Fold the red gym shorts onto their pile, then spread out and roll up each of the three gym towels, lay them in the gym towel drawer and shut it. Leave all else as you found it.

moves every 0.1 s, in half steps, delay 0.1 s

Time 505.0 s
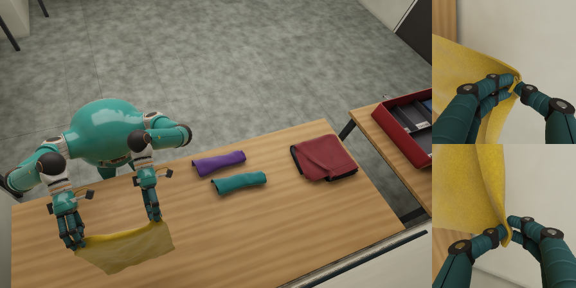C557 R421711294539546420506412452000t500497642i512512647m488514645e347737352 L471710314526546415529412461000t500520644i512505643m488504644e484737408

hold
hold
hold
hold
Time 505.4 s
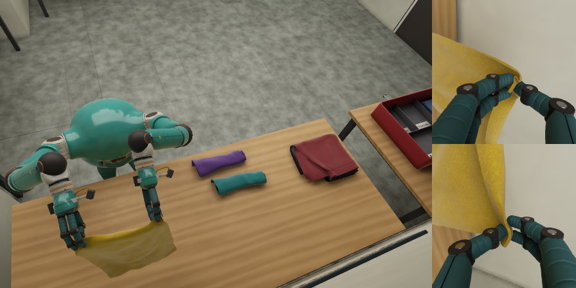C557 R421711294539546420506412452000t500497642i512512647m488514645e347737352 L472710314527546415529412461000t500520644i512505643m488504644e484737408

hold
hold
hold
hold
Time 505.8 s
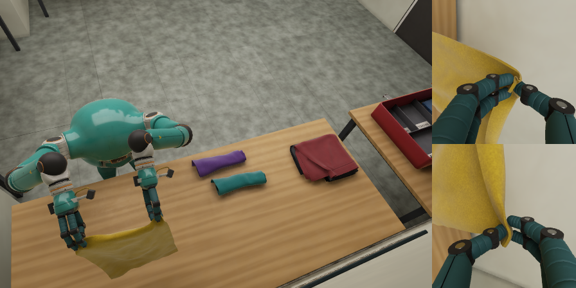C557 R421711294539546420506412452000t500497642i512512647m488514645e347737352 L472710314527546415529412461000t500520644i512505643m488504644e484737408

hold
hold
hold
hold
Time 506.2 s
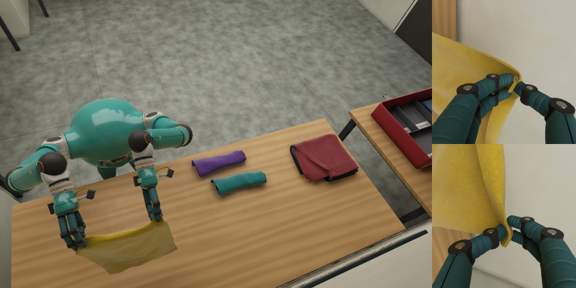C557 R421711294539546420506412452000t500497642i512512647m488514645e347737352 L472710314527546415529412461000t500520644i512505643m488504644e484737408

R507506485497500499500 L507506485497500499500
R514514469495500498500 L514512469495498498500
R515518460493502498500 L515518460492498496500
R515516460492502496500 L514516461492500496500
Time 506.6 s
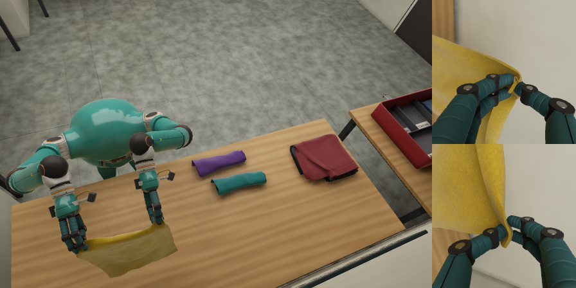C557 R423712291539544419505411454000t500497642i512512647m488514645e348738351 L473711311527544415528412463000t500520644i512505643m488504644e484738407

R515516465492500496500 L515516465492500496500
R515516465492500496500 L515514465492498496500
R516516462493502498500 L516516462492498496500
R516516462493502498500 L516516462492498496500
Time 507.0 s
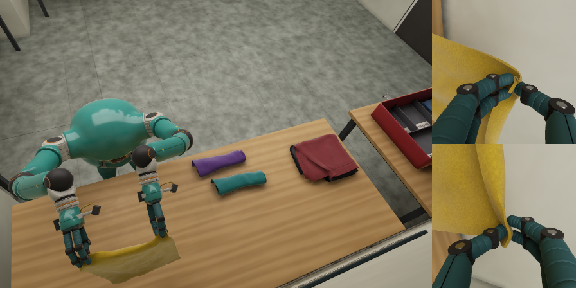C557 R426716282540539417503409459000t500497642i512512647m488514645e350742349 L477715303529539413526409468000t500520644i512505643m488504644e484742404

R517514464492500496500 L517516464493498498500
R516514462492500496500 L515514465493500498500
R514514463492502496500 L513514466492500496500
R515518465493502498500 L516516467494498496500
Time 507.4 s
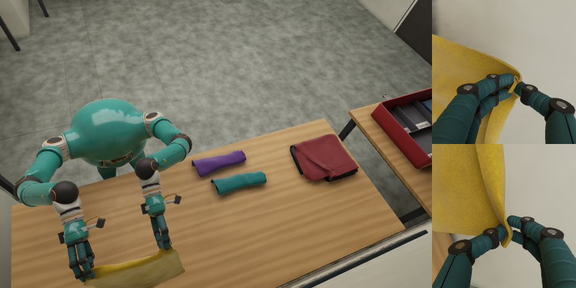C557 R430719274539534415501407464000t500497642i512512647m488514645e353745347 L480718295530534411525407473000t500520644i512505643m488504644e483745401

R511522477495500498500e499512492 L509522478
R503526490e486512490 L504528492497500499500
R499530496e483516487 L502530499
R502530499e485514488 L502530499
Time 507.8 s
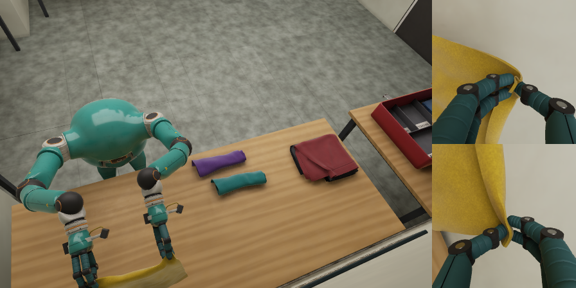C557 R432723269539530413499406467000t500498642i512512647m488514645e353748346 L482723290532531410523406476000t500520644i512505642m488504644e484749399

R501530502501500502500 L500532500501500502500
R498532505503500501500 L497532503503500501500
R496530508503500501500 L498530507504500501500
R496528506503500501500 L496528508
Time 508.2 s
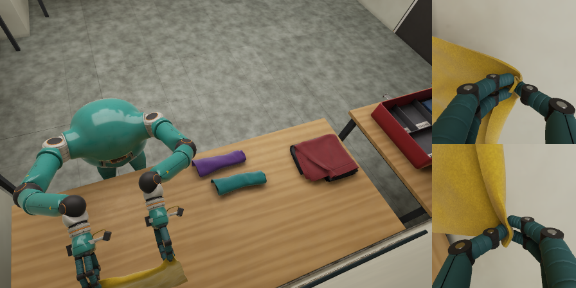C557 R432730269539531413500406466000t500498642i512512647m488514645e350751343 L482730290531531410524406475000t500520644i512505642m488504644e489752400

R496530506504498501500 L496528508503502501500
R496528508504498501500 L498528507
R499518504503500501500 L499516504503500501500
R501506502
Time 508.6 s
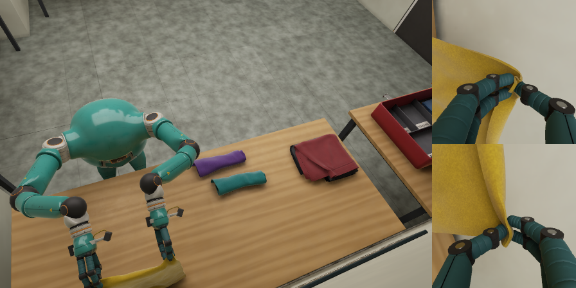C557 R431737270540533414500407464000t500497642i512512647m488514645e346754341 L481736292530533411524407473000t500520644i512505643m488504644e493755401

R500500500
hold
hold
hold
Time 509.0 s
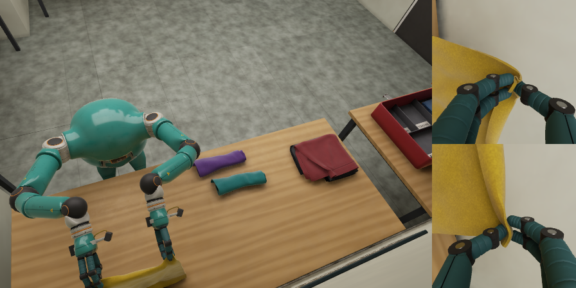C557 R431737271539534414501407464000t500497642i512512647m488514645e346755341 L481737292531534411525407473000t500520644i512505643m488504644e492755401

hold
hold
B493500500
B479500499
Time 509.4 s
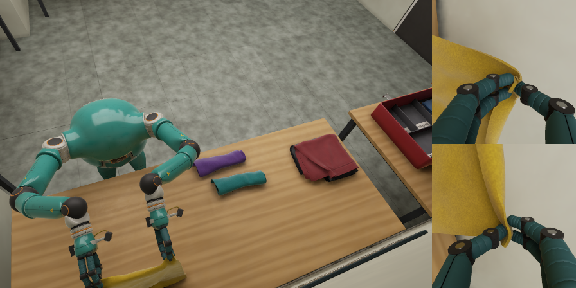C557 R431737271539534415501407464000t500497642i512512647m488514645e346755341 L481737292531534411525407472000t500520644i512505643m488504644e492755401

B463500498
B452500498
B448500498
B452500498
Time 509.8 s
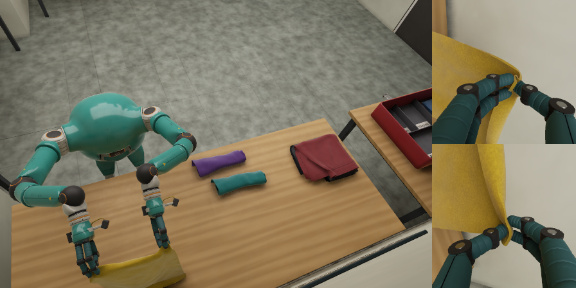C557 R425737283539534414501407464000t500497642i512512647m488514645e341755354 L475737304530534411525407472000t500520644i512505643m488504644e487755413

B462500499
B478500499
hold
L503508490
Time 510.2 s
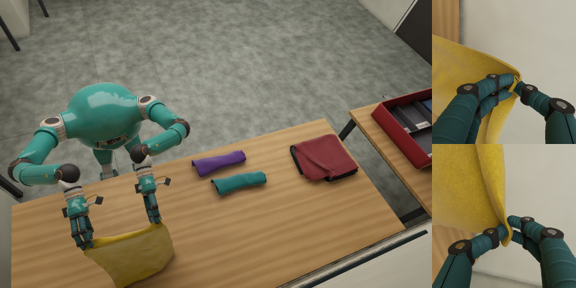C557 R417736300539533414500407464000t500497642i512512647m488514645e334755370 L468736321530534411524407473000t500520644i512505643m488504644e480755429

hold
hold
hold
hold
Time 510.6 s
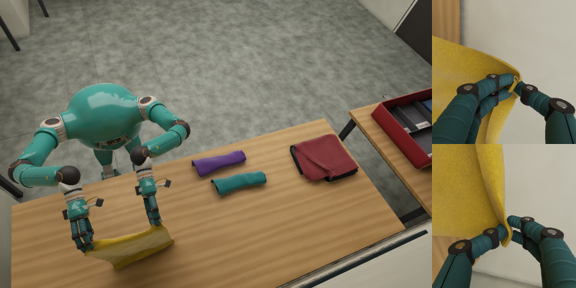C557 R418738298539534414500407464000t500497642i512512647m488514645e334755370 L468737319530535411524407472000t500520644i512505643m488504644e480755428

hold
hold
hold
hold
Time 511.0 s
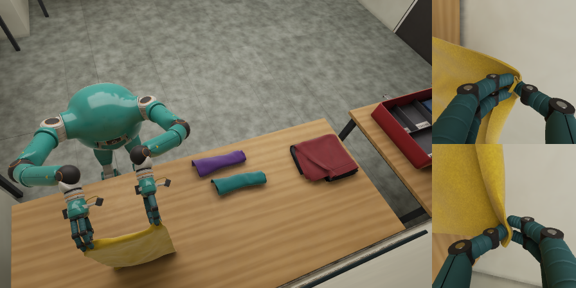C557 R418737298539534414500407464000t500497642i512512647m488514645e334755370 L468737319530534411524407472000t500520644i512505643m488504644e480755428

hold
hold
hold
hold
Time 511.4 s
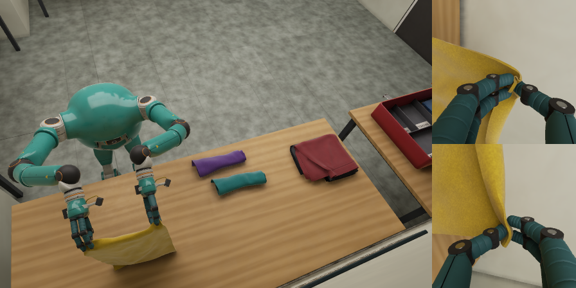C557 R418737298539534414500407464000t500497642i512512647m488514645e334755370 L468737319530534411524407472000t500520644i512505643m488504644e480755428

hold
hold
hold
hold
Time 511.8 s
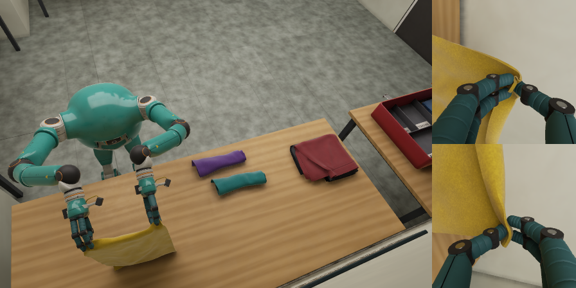C557 R418737298539534414500407464000t500497642i512512647m488514645e334755370 L468737319530534411524407472000t500520644i512505643m488504644e480755428

hold
hold
hold
hold
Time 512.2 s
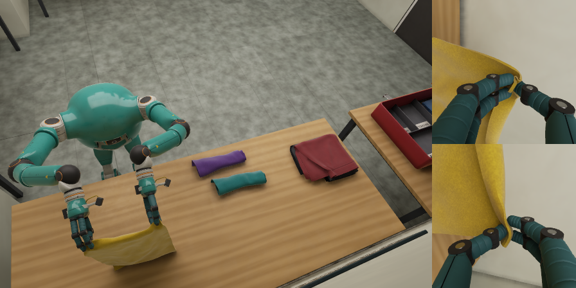C557 R418737298539534414500407464000t500497642i512512647m488514645e334755370 L468737319530534411524407472000t500520644i512505643m488504644e480755428

hold
hold
hold
R501494502 L501494502
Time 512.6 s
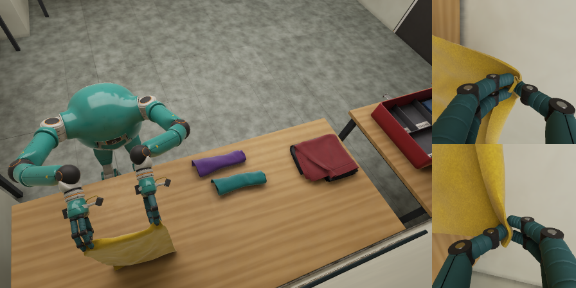C557 R418737298539534414500407464000t500497642i512512647m488514645e334755370 L468737319530534411524407472000t500520644i512505643m488504644e480755428

R500460506500498500500 L499460509
R497424516 L497424520500498500500
R485410541503498501500 L484410544503498501500
R475418566506498504500 L474418565505500502500
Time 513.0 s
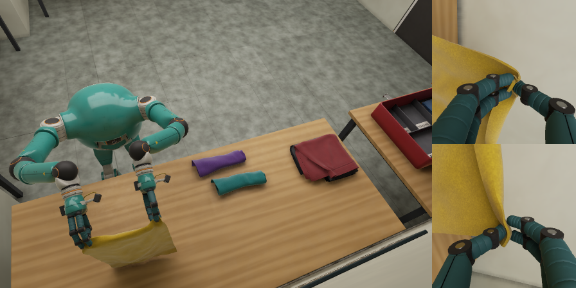C557 R418729300539534415501407464000t500497642i512512647m488514645e336751372 L468729321530535411525407472000t500520644i512505643m488504644e477751428

R468436577506500504500e482456526 L468436577505500502500
R467458580505500502500e469464520 L468458582505500502500
R466476578505500502500 L470474581
R467486574505500502500 L470486575504500501500
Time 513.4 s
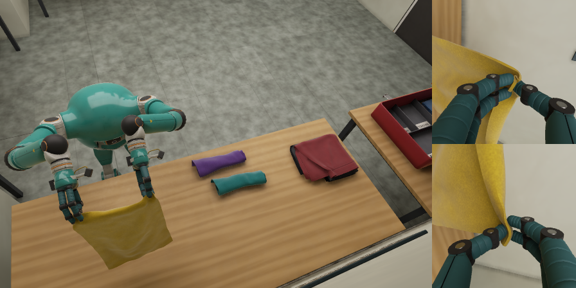C557 R412715316539538416503408460000t500497642i512512647m488514645e333742377 L462715337530538412526409469000t500520644i512505643m488504644e476742434

R472494565505500502500 L474494565505500502500
R478498557504500501500 L477496555505502502500
R482498545 L481500543
R488500532503500501500 L486500533e505490515
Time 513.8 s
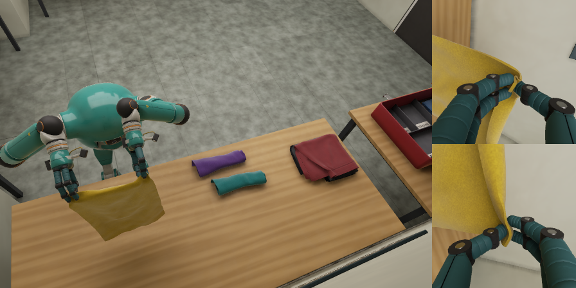C557 R405713330539541417504410457000t500497642i512512647m488514645e327739378 L456713352529541413527410466000t500520644i512505643m488504644e480740439

R493500517 L493500517
R498500505 L498500505
hold
hold
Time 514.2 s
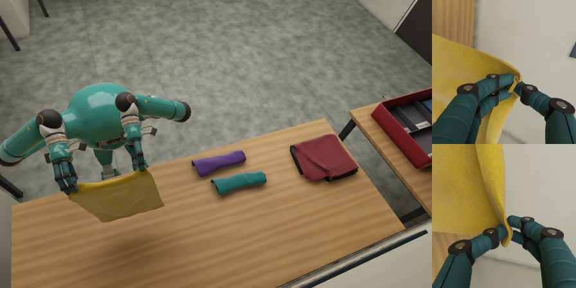C557 R404713335539541418504410457000t500497642i512512647m488514645e326739379 L454713356528541413527410466000t500520644i512505643m488504644e481739441

hold
hold
hold
hold
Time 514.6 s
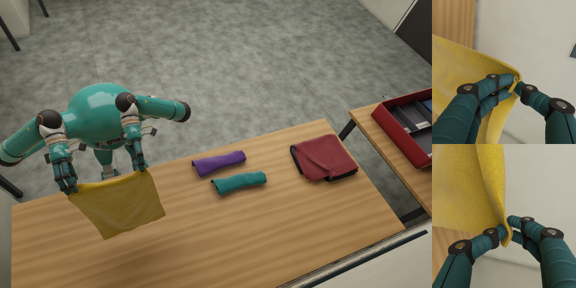C557 R404713335539542418504410456000t500497642i512512647m488514645e326739379 L454713356528542414527410466000t500520644i512505643m488504644e481739441

R531502432492500496500 L526502431495498498500
R559504364485500495500e550522486 L554506361487496494500
R570514334485502495500e569524490 L567516333485496493500
R563512350485502493500e579522495 L562514348483498493500
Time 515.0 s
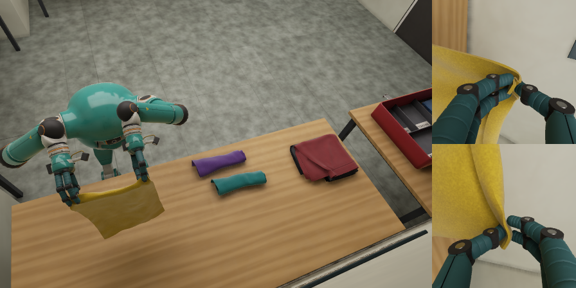C557 R410713321540537416503408461000t500497642i512512647m488514645e331741377 L459713342530538412526408470000t500520644i512505643m488504644e477741436

R541516402487502494500 L541516402487498494500
R515530460 L518528462
R499562498501498502500 L502560499503502501500
R492600513510498505500 L495598515510502505500
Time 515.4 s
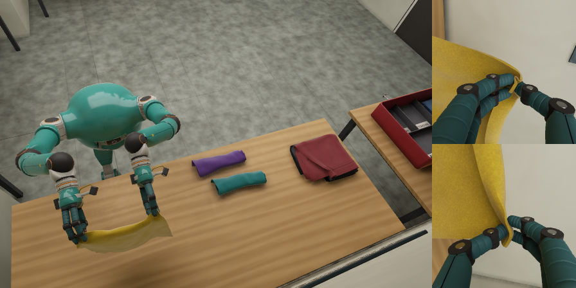C557 R419718299540530413499406467000t500498642i512512647m488514645e342746376 L468718320533530410523406476000t500520644i512505643m488504644e470746427

R489626527520496508500e444544469 L489626527518502508500
R485640541527496509500e442542474 L483638540526504512500e559544521
R474634563530496513500e442540481 L476630564530506513500
R466620582530494513500e442532487 L469618584532506512500
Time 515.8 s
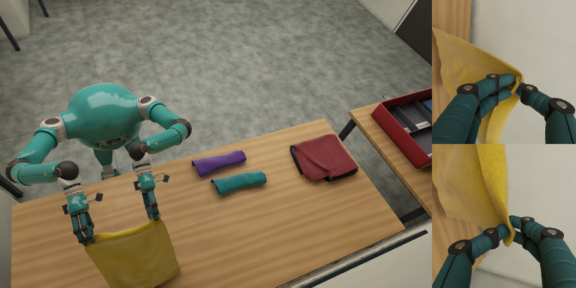C557 R416744305540542419505410456000t500497642i512512647m488514645e330755369 L466743325529543414528411465000t500520644i512505643m488504644e483756430

R461612593533494514500e446528492 L464612594533504514500
R459608593535496515500e452522496 L462608595535504515500
R459604591537496514500 L462608595537506514500
R462598590535494515500 L463602592535506515500
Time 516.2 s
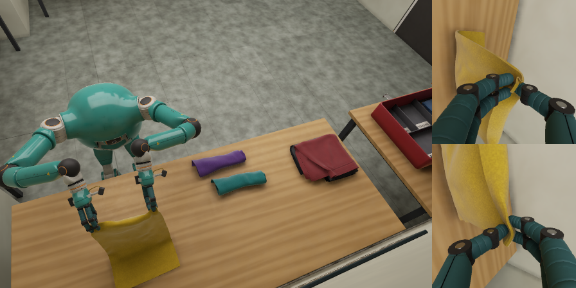C557 R408770324537563432515424437000t500497642i512512647m488514645e318762367 L459769345521564426534424444000t500520644i512504643m488503645e494763437

R476566562526496512500 L476568562525504510500i500515491
R492526524 L492526524
L498502505505500502500
L500500500
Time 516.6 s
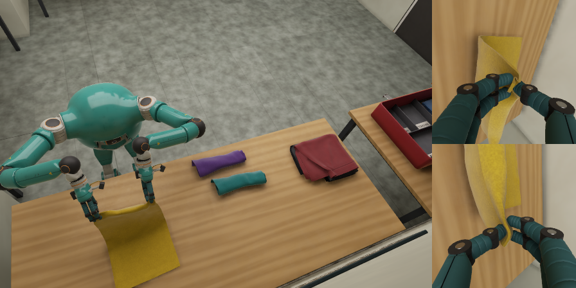C557 R403784337534576445521437426000t500497643i512512647m488514645e313766367 L453784358514576437537437432000t500519644i512504643m488503645e498767440

hold
hold
hold
hold
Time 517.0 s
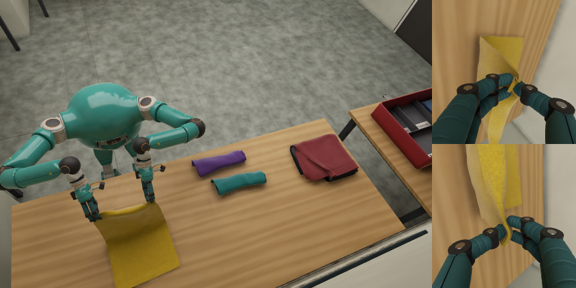C557 R403784337534577445522437425000t500497643i512512647m488514645e313766367 L453784359514577438537438431000t500519644i512504643m488503645e498767440

hold
hold
hold
hold
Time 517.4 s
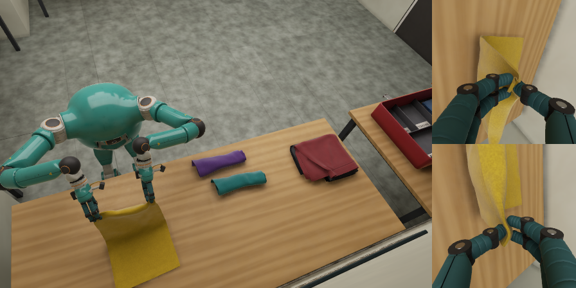C557 R403784337534577445522437425000t500497643i512512647m488514645e313766367 L453784359514577438537438431000t500519644i512504643m488503645e498767440

hold
hold
hold
hold
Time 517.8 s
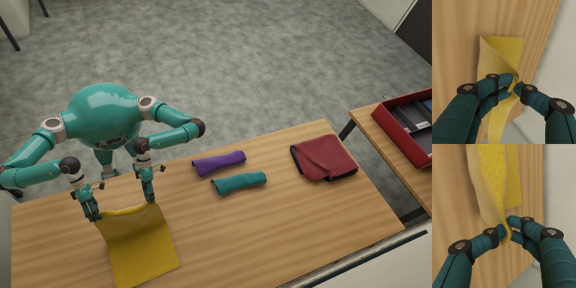C557 R403784337534577445522437425000t500497643i512512647m488514645e313766367 L453784359514577438537438431000t500519644i512504643m488503645e498767440

hold
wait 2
R497514514507498502500 L494514513505502502500
R491528529512498504500 L491528527510502503500
R488534532512498504500 L490534531512502504500
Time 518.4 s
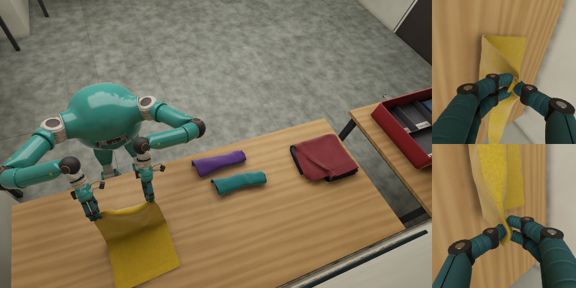C557 R402786339533579448523440423000t500497643i512512647m488514645e313766367 L452786360512579440537440429000t500519644i512504643m488503645e498767440

R488534532512498504500 L490534531513502506500
R489534534513498506500 L490532531513502506500
R487534534513500506500 L489532534512502504500
R489534534513500506500 L489534534512502504500
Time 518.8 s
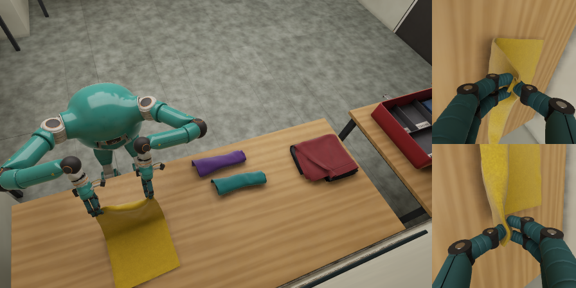C557 R400794347531584456526448419000t500497643i512512647m488514645e311768366 L450793367509584447539448424000t500519644i512504644m488503645e500769442

R489536534513498506500e492504501 L488534532512502504500
R489536534512498504500 L490534531513502506500e508506510
R489534534512498504500 L490534531513502506500e505502509
R489532534513498506500 L488532532512502504500
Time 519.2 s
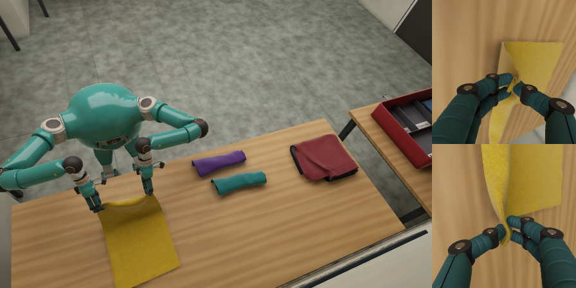C557 R397802354528589463528456415000t500497643i512512647m488514645e309770366 L448801375505589454539456419000t500519644i512504644m488503645e502772443

R488534532513498506500 L488534532515504505500
R490534531515498505500 L490534531515504505500
R490532531515498505500 L490532531515502505500
R490530531513498508500 L489530534515502505500
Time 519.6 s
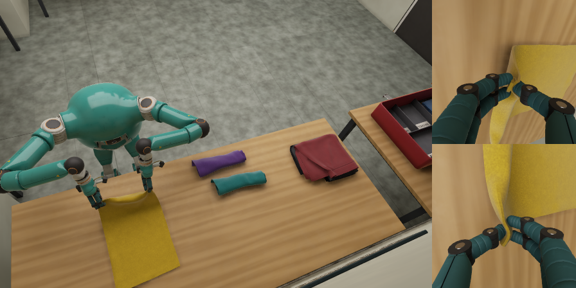C557 R395809362525593473531466411000t500497643i512512647m488514645e308772366 L445808382501593463539466414000t500519644i512504644m488503645e503773445

R488530532513498508500 L491530533514502503500
R488532532515498505500 L490532531514502503500
R488532532515498505500 L490532531515502505500
R489532529513498508500 L490532531515502505500
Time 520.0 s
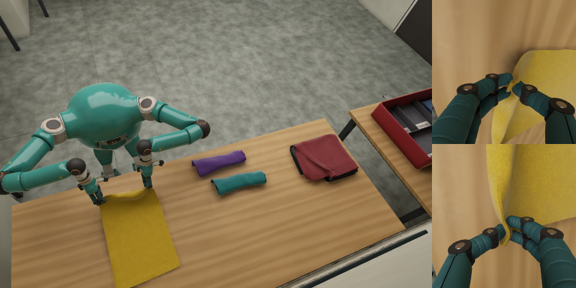C557 R392816369521596483534476409000t500497643i512512647m488514645e308774366 L443815389497596473539476411000t500519644i512503644m488503645e504776446

R490530531513498508500 L490530531515502505500
R488530532513498506500 L491532533515502505500
R486530533513498506500 L489532534515502505500
R485528535513498508500 L488528536514502503500
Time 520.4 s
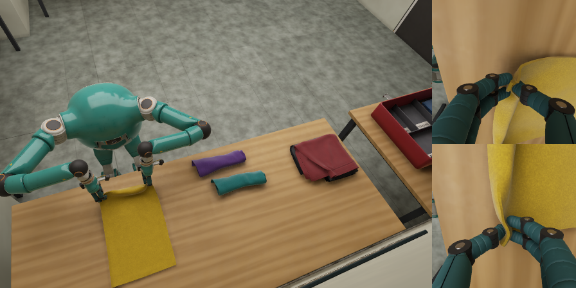C557 R389823376516598493536487408000t500497643i512511647m488514645e308777365 L441822397493598484538488408000t500519643i512503644m488502646e505779447

R485526540513498508500 L485524540514502503500
R483524540513498508500 L485524541514502503500e501504502
R482522538511498507500 L485524540514502503500e501500502
R489514523508500504500 L492514524e501502502
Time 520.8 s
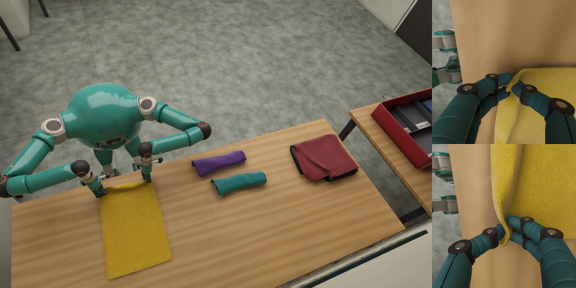C557 R386829385511599502538498408000t500496643i512511647m488514645e308780365 L438828405491599494537498407000t500518643i512503644m488502646e506781447

hold
L500500500
R500500500
hold
hold
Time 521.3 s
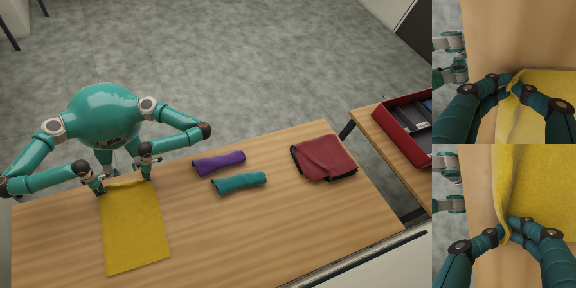C557 R385830387510599504538500407000t500496643i512511647m488514645e308781365 L437829407490599496537500407000t500518643i512503644m488502646e506781447

R501500502t500518488i500481490m500485493 L498500501t500479491i500512492m500515490
R499500503498500501500t500500497i500496496m500498498 L499500503t500493497i500494499m500496498
R499498503t500479502i500514500m500512501 L499500504t500508501i500479501m500481500
R499498503t500472503i500520501m500518502 L498498505t500515502i500473502m500475501
R497500503t500471503i500522501m500519502 Lt500518503i500470502m500468501
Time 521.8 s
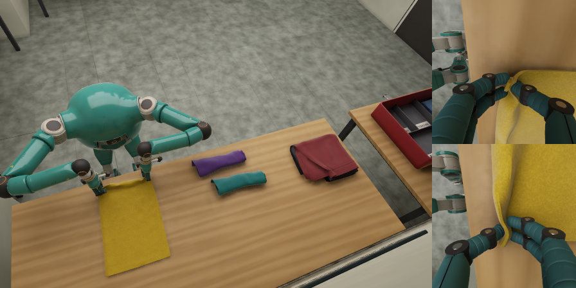C557 R385830387510599504538500408005t500492642i512513645m488515645e308781365 L437829408490599496537500407004t500518643i512497644m488496645e506781447

R497500503t500484501i500513500m500511501 L499500503t500511502m500478501
R499500504t500495500i500505500m500504500 L498500505t500503500i500489500m500489500
R499500504 Li500497500
Ri500499500 L499500503500498500500t500499500
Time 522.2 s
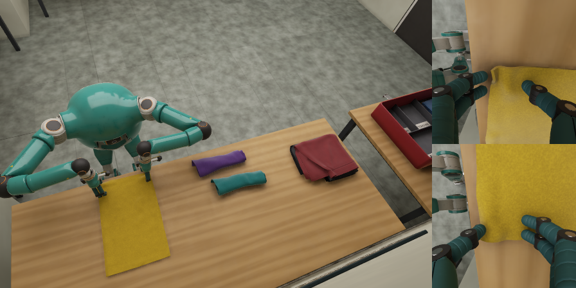C557 R384830388510599504538500407049t500466646i512532646m488532647e308781365 L436829409490599496537500407048t500534646i512469646m488468647e506781447

R497498503t500501500 L499498503
R499486503 L499484503
R500472500 L500472500
R501466497 L499466498
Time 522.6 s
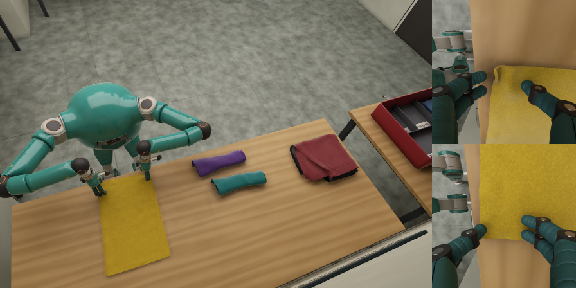C557 R384828389510599504538500408048t500467646i512532646m488532647e308780365 L436827409490599496538500407047t500533646i512468646m488468646e506781447

R501464497 L499464498
R501464497 L499464498
R501466497e504474505 L501468497
R500480500e501482504 L500480500
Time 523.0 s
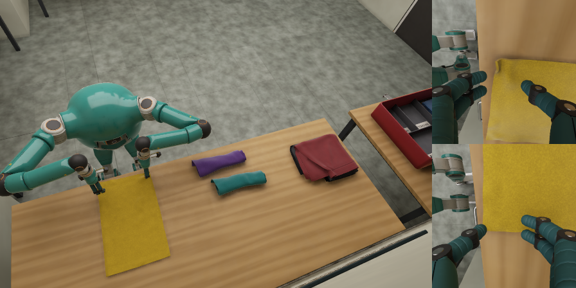C557 R384821388510599504538500407048t500467646i512532646m488532647e308776365 L436820409490599496538500407047t500533646i512468646m488468646e505777447

L500494500
R500500500
hold
R500500500498494501500
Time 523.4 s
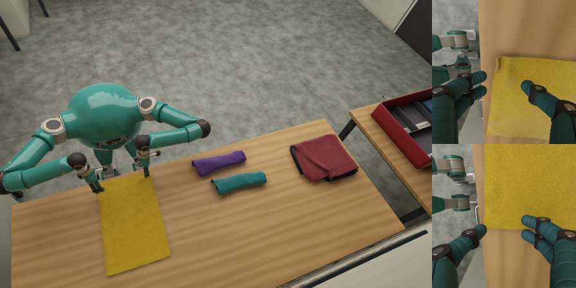C557 R384818388510599504538500407048t500467646i512532646m488532647e308774366 L436817409490599496538500407047t500533646i512468646m488468646e505776447

R499502503496462499500 L503502501501504502500
R497504503492428496500 L503504501499506504500
R497504503492414495500 L502504499500508506500
R495504504492412495500 L502504499500508506500
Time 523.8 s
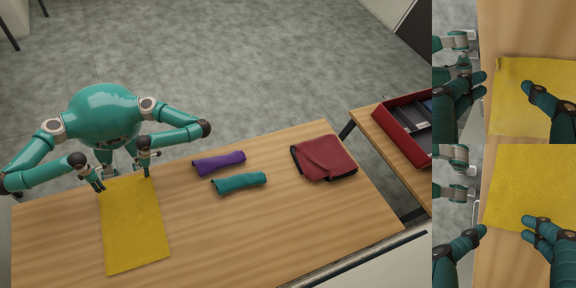C557 R384819388510599503562496421048t500467646i512532646m488532647e309776365 L436818409488599496536501407047t500533646i512468646m488468646e505777448

R495506504492410495500 L504504499500508506500
R497504503490410495500e496510499 L504506499500506506500
R497504503490412495500 L502506499499504504500
R497504503490412495500 L503504501
